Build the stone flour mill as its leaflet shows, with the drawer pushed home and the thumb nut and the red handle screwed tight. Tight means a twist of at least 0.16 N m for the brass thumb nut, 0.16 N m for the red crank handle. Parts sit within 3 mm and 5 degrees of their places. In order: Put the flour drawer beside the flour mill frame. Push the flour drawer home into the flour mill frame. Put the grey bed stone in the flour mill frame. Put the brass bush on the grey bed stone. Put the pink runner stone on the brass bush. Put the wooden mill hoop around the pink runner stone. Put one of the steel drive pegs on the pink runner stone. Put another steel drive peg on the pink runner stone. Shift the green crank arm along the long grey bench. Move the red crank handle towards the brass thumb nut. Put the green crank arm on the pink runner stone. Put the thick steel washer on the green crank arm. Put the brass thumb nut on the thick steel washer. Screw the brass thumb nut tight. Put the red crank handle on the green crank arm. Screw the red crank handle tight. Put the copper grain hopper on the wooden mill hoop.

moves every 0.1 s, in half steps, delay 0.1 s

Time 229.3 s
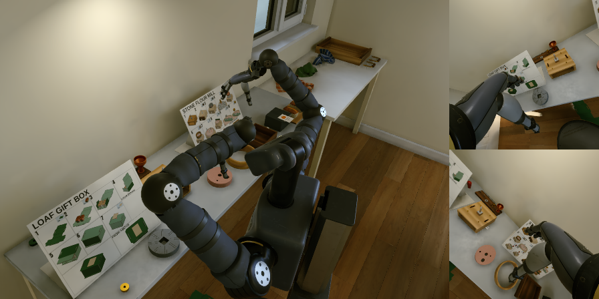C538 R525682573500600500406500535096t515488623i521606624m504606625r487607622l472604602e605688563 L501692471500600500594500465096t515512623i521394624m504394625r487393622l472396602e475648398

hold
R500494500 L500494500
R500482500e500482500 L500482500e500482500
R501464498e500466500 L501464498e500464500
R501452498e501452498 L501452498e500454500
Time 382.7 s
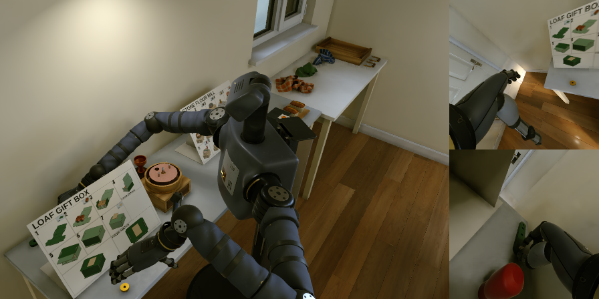C538 R361784490467592477445462426003t515534624i516559625m506544568r490540561l479540555e440715571 L465705385500600500599500517096t515528614i521379614m504378615r487378612l471382591e554684350

R500498500
R500490500t505529488m500500497r500501497l500501498
R500482500t504526490i505473488m500500497l500501498
R502476501t502515495i503486494m500500497l500501498
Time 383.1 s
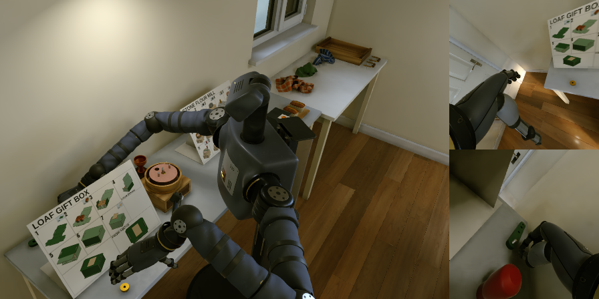C538 R361783490467592477445462426000t515541621i517550622m507544566r491541558l479540553e440715571 L464705385500600500599500517096t515528614i521379614m504378615r487378612l471382591e554684350

R500472500t503518493i504483492m500501498r499501499
R501470498t500498503i499503503m500499510r499499509l500498508
R500478500t500499502i499502502
Rt500501502i500500501r500499508
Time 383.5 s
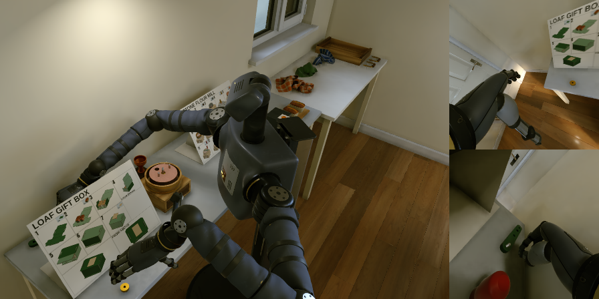C538 R361777490467592477445462426000t514540624i517552625m507543569r490540561l479539556e441714573 L465705385500600500599500517096t515528614i521379614m504378615r487378612l471382591e554684350

R500496500t501504499i501495499r500500502
Rt502516494i503484494m500501498r500500498l501501498
R500500500t504525489i505474488m500500497r500500497
R500500500t503518493i503481492
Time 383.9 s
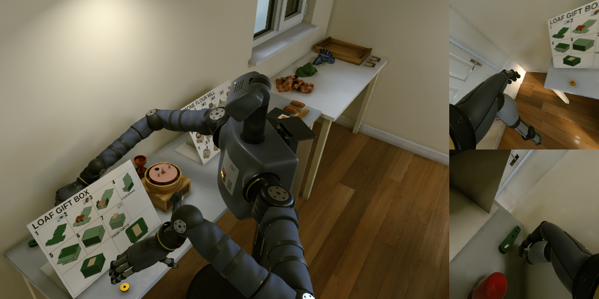C538 R361776490467592477445462426000t514542624i518551626m507544573r490540565l479539559e441714574 L465705385500600500599500517096t515528614i521379614m504378615r487378612l471382591e554684350

R507488504506496494500t502511495i501489495e496476505
R518470510513488485500t502493499i500508500m500500501r500500501l500500501e495460511
R529458515517482480500t502477500i499523501m500500503r500500502
R541462517518480476500t501473501i499526501l500500502
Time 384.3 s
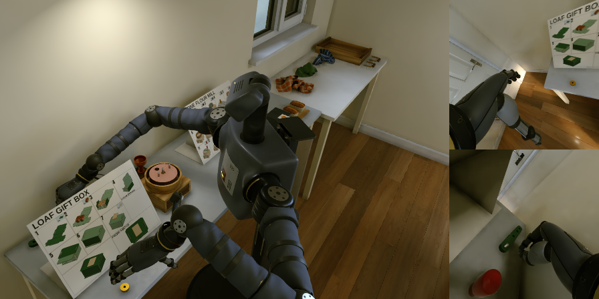C538 R364773492474595481447470421000t514539623i517553625m507543572r490540564l479540558e440710575 L464705385500600500599500517096t515528614i521379614m504378615r487378612l471382591e554684350

R542468519517480478500t500479501i498522501r500500502
R542476521517482480500t500491500i499510499l500499501
R542486521515484484500t500498500i499503499
R544494522515484486500
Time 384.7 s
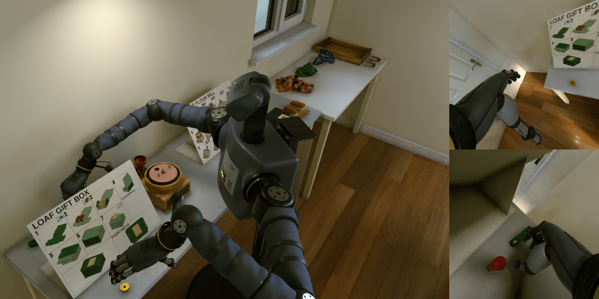C538 R374767496491599491455488411030t515515624i515578626m507543574r490540566l479539560e440704578 L465705385500600500599500517096t515528614i521379614m504378615r487378612l471382591e554684350

R541500523514486488500
R536502519511488491500
R524504511506492494500t500501500i500499500
hold
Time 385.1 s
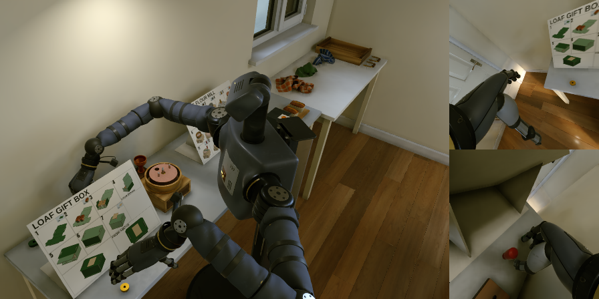C538 R382767501499600499464499407030t515515624i515578625m507543574r490540566l478539560e441702581 L465705385500600500599500517096t515528614i521379614m504378615r487378612l471382591e554684350

R502500501
hold
hold
R499516502
R499532502e496506493
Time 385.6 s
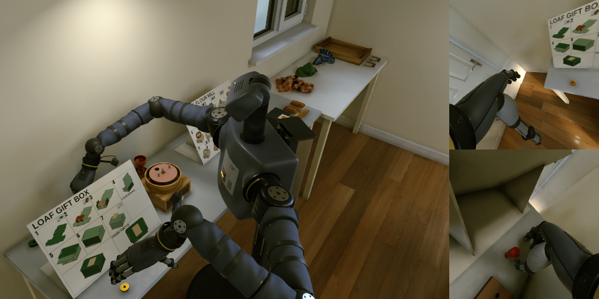C538 R383767501500600500464499407029t515516624i515577625m507543574r490540566l478539560e442703581 L465705385500600500599500517096t515528614i521379614m504378615r487378612l471382591e554684350

R500536500502500501500
R500530500
R500526500
R500522500
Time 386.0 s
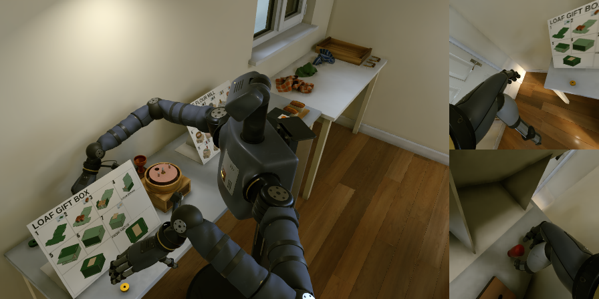C538 R383774501500600500464500407029t515516624i515577625m507543574r490540566l478539560e441704580 L465705385500600500599500517096t515528614i521379614m504378615r487378612l471382591e554684350

R501512498
R500504500
hold
Rt500504500i500496500
Rt500505500i500495500
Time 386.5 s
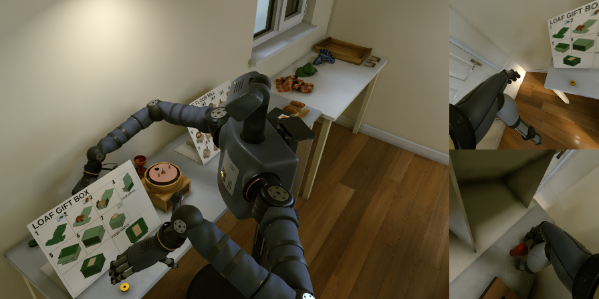C538 R383776501500600500464500407029t515516624i515577625m507543574r490540566l478539560e441705579 L465705385500600500599500517096t515528614i521379614m504378615r487378612l471382591e554684350

Ri500495500
Rt500504500i500495500
Rt500504500i500495500
Rt500504500i500495500
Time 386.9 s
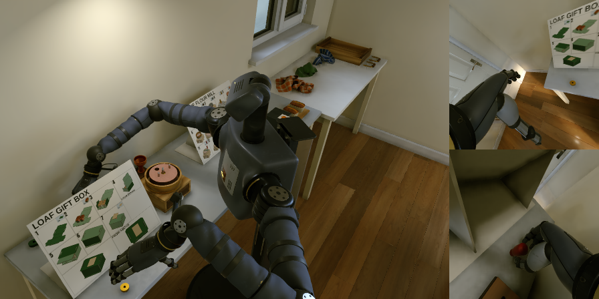C538 R383776501500600500464500407022t515521624i515572625m507543574r490540566l478539560e441705579 L465705385500600500599500517096t515528614i521379614m504378615r487378612l471382591e554684350

Rt500504500i500495500
Rt500504500i500495500
Rt500504500i500495500
Rt500502499i500497499
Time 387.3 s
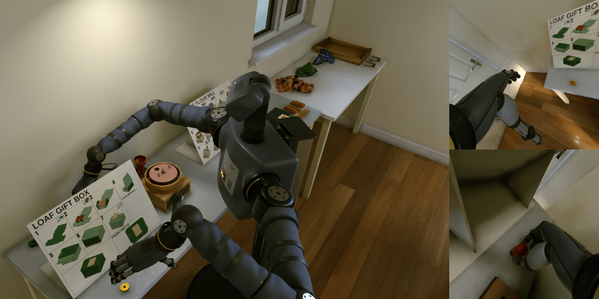C538 R383776501499600500464500407014t515525625i515566626m507543574r490540566l478539560e441705579 L465705385500600500599500517096t515528614i521379614m504378615r487378612l471382591e554684350

Rt500507498i501492497m500500498r500500498l501501498
Rt501512497i502488496m500500497r500500497
Rt501513497i502488497m500500497l501500497
Rm500500497r500500497l501500497
Rm500500497r500500497
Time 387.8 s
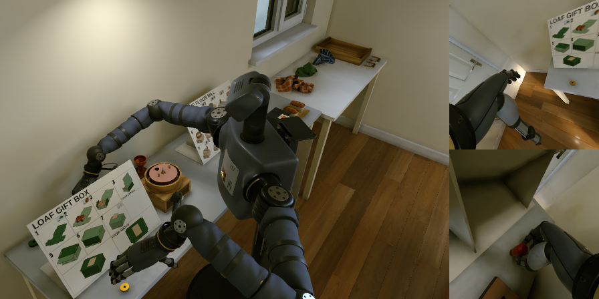C538 R383776501500600500464500407013t515526624i516565625m507543571r490540563l479539557e441705579 L465705385500600500599500517096t515528614i521379614m504378615r487378612l471382591e554684350

Rm500500497r500500497l500500498
Rm500500497r500500497l500500498
R500498500
R502486501m500500497r500501497l500501498
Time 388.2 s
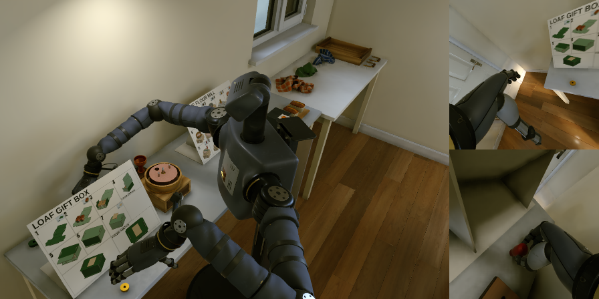C538 R383776501500600500464500407013t515526624i516565625m507543568r490540560l479539555e441705579 L465705385500600500599500517096t515528614i521379614m504378615r487378612l471382591e554684350

R501472502
R505456506
R506444508501500498500m500501498r500501498l500501498
R508432509
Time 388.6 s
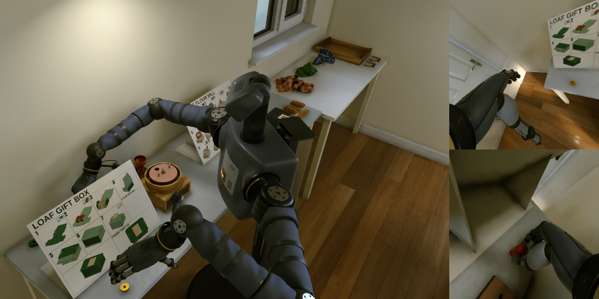C538 R383770502499600500464500407013t515526624i516565625m507543565r490541558l479540553e442702582 L465705385500600500599500517096t515528614i521379614m504378615r487378612l471382591e554684350

R508422509
R508408507500502500500m500501499r499502499e510460522
R510396503500504500500e507456517
R510388501500506500500e508458515
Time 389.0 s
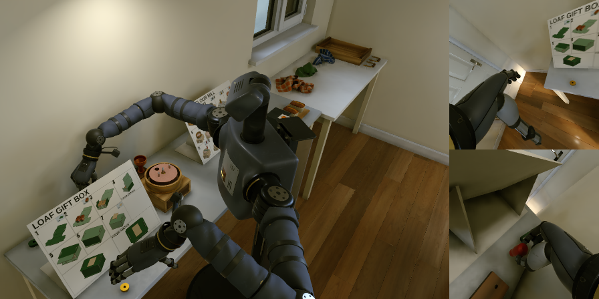C538 R385752504500600500463500407014t515526624i516565625m507545563r490542556l478541551e444694586 L465705385500600500599500517096t515528614i521379614m504378615r487378612l471382591e554684350

R510384501501506498500e505462510
R510384503501506498500e505462506
R510384501500506500500e502458501
R511386499500506500500
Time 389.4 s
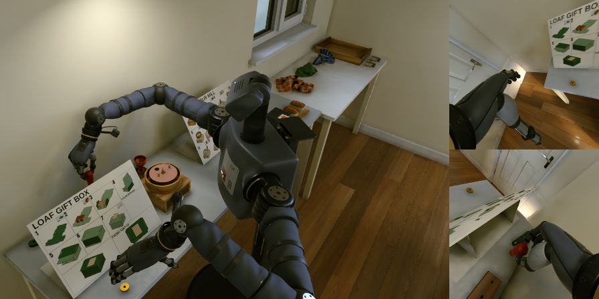C538 R387730504500600500460500409014t515526624i516565625m507545563r490543556l478541551e445688588 L465705385500600500599500517096t515528614i521379614m504378615r487378612l471382591e554684350

R518388495501506498500
R535396481501508498500
R556412467500512500500
R576442450500518500500
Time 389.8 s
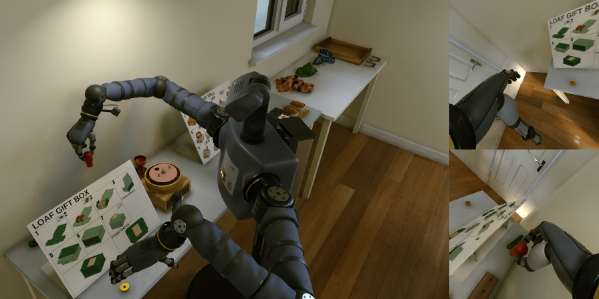C538 R393704501500600500454500411014t515526624i516565625m507545563r490543556l478541551e445678586 L464705385500600500599500517096t515528614i521379614m504378615r487378612l471382591e554684350

R592470440500520500500e499466489
R598488434500520500500
R600498432501520498500
R600504432501520498500
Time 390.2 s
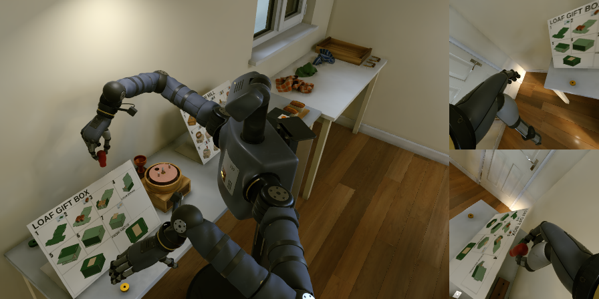C538 R409698490499600500443500418014t515526624i516565625m507545563r490543556l478541551e444673584 L465705385500600500599500517096t515528614i521379614m504378615r487378612l471382591e554684350

R598508432500520500500
R596524433500518500500e477464439
R590542438501518498500
R577566446499518498500
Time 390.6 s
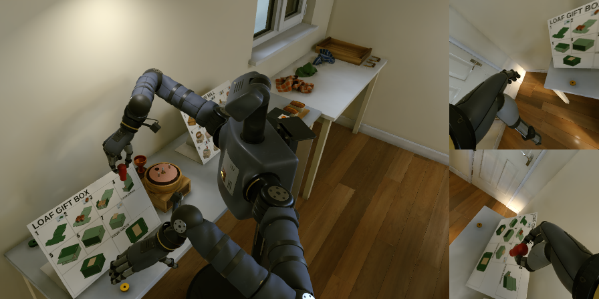C538 R430701476499600501432500427014t515526624i516565625m507545563r490543556l478541551e440666573 L465705385500600500599500517096t515528614i521379614m504378615r487378612l471382591e554684350

R563586457498516499500
R550602467500512500500
R539610476500510500500e476534434
R533614481500510500500e478544437
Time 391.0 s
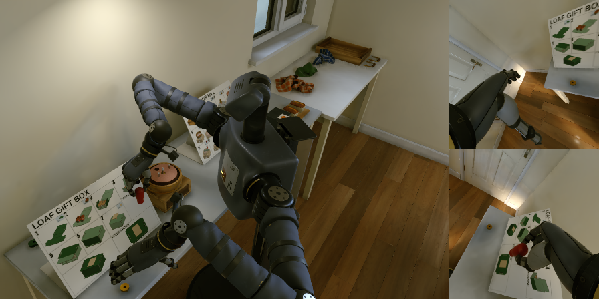C538 R445721465500600501423500436014t515526624i516565625m507545563r490543556l478541551e432669554 L465705385500600500599500517096t515528614i521379614m504378615r487378612l471382591e554684350

R531612482500510500500e480554435
R526608483500508500500e482564442
R519602487500506500500e487564454
R512592493e493562467
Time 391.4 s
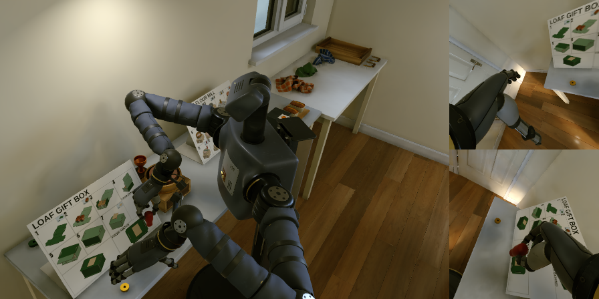C538 R451742462500600501420501440014t515526624i516565625m507545563r490543556l478541551e429678544 L465705385500600500599500517096t515528614i521379614m504378615r487378612l471382591e554684350

R509584497500502500500e494558477
R505578497e499554483 Le500500500
R502574499e501552490
R502562501e502542494
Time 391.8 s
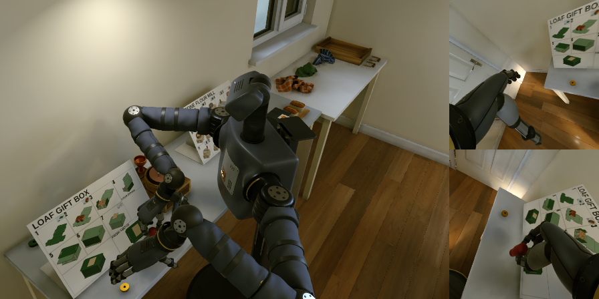C538 R453761460500600501419501442014t515526624i516565625m507545563r490543556l478541551e428691539 L465705385500600500599500517096t515528614i521379614m504378615r487378612l471382591e554684350

R500546500e501528496
R500526500
Rt502512497
hold
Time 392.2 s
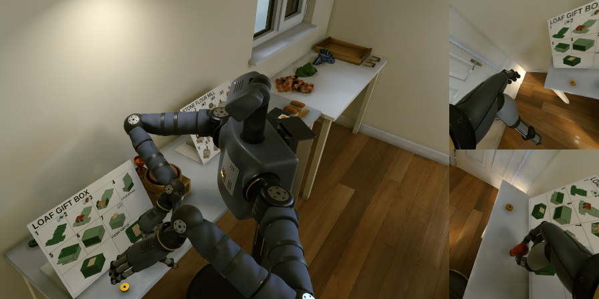C538 R453771460500600501419501442014t515526624i516565625m507545563r490543556l478541551e429698537 L465705385500600500599500517096t515528614i521379614m504378615r487378612l471382591e554684350

hold
hold
R501512502498502501500
R501524502497502503500
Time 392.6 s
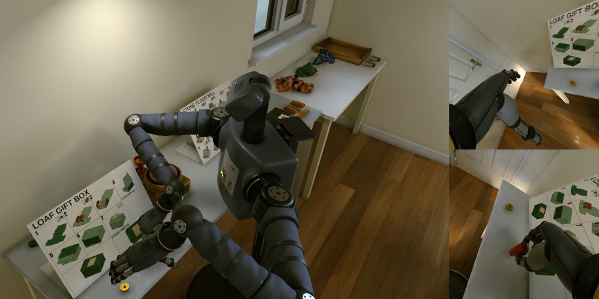C538 R453771460500600501419501442014t516526624i516565625m507545563r490543556l478541551e429698537 L465705385500600500599500517096t515528614i521379614m504378615r487378612l471382591e554684350

R502526501
R500520500
hold
R500504500
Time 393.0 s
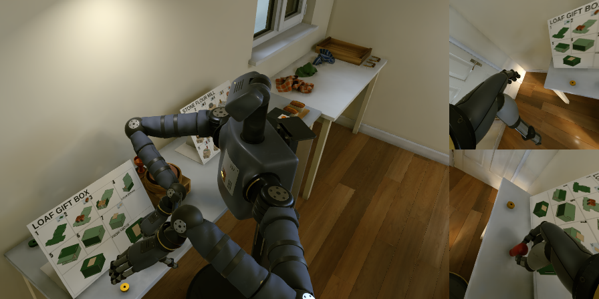C538 R453776461499600500418499443014t516526624i516565625m507545563r490543556l478541551e429702537 L465705385500600500599500517096t515528614i521379614m504378615r487378612l471382591e554684350

R500500500
hold
Rt501509498i501491497
Rt500503499i500497499
Rt500499500i500501500
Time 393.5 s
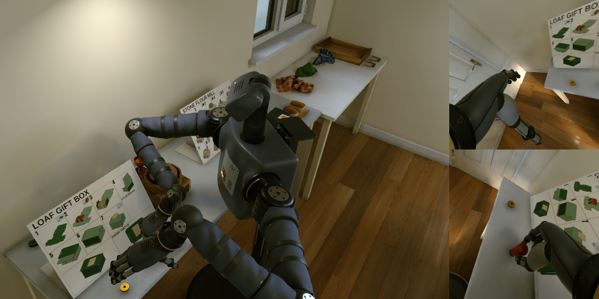C538 R453777461499600500418499443014t516526624i515566625m507545563r490543556l478541551e429702537 L465705385500600500599500517096t515528614i521379614m504378615r487378612l471382591e554684350

Rt500498500i500502500
Rt500497500i500503500
Rt500496500i500504500
Rt500494500i500507500m500499505r500498504l500500503
Ri500506500m500499506r500499504l500499503
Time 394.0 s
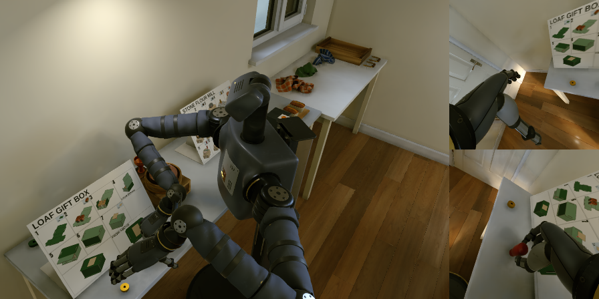C538 R453777461499600500418499443019t516523624i515569625m507545563r490543556l478541551e429702537 L465705385500600500599500517096t515528614i521379614m504378615r487378612l471382591e554684350

Rt499497500m500500506r500498507l501498506
Rm499500506l501499504
R500498500m499499505r500500504l500500503
R500486500m500499504r500500502l500500502
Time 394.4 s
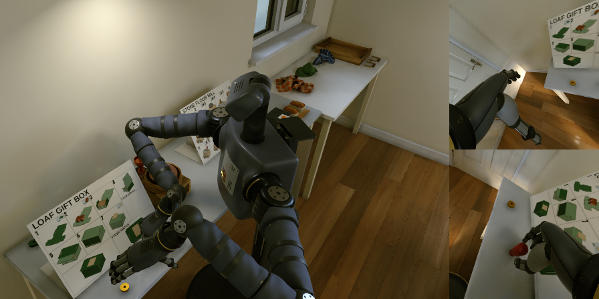C538 R453777461499600500418499443026t515518624i515575625m506544571r490540563l478540557e429702537 L465705385500600500599500517096t515528614i521379614m504378615r487378612l471382591e554684350

R500472500m500500502r500500502e496476501
R500462500
R502458501r500500502l501500501
R501462502
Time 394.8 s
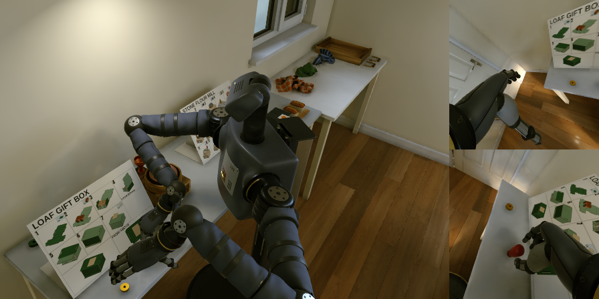C538 R453771460498600500418499443026t515518624i515575625m506544574r490541565l478540558e429698537 L465705385500600500599500517096t515528614i521379614m504378615r487378612l471382591e554684350

R499470502
R500484500
hold
hold
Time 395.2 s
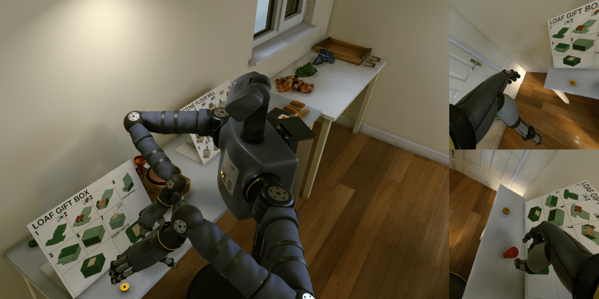C538 R453765461499600500418499443026t515518624i515575625m506544574r490541566l479540559e428695538 L465705385500600500599500517096t515528614i521379614m504378615r487378612l471382591e554684350

hold
hold
R498476501
R493446502e500460508
R490416505e500436519
